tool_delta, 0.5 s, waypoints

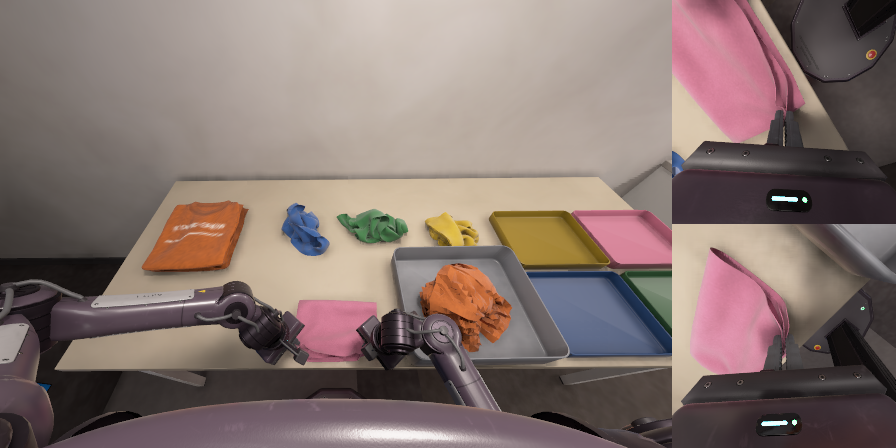R 80 716 159, -19 98 8, 61 19 -77, 5. L -122 717 171, 18 98 9, -62 18 -76, 3. Base. Head 0 50. Camera 762, -1 77 64, 100 1 0

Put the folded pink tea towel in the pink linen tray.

R520469467515493521502 L483474468515508479499 B500500500
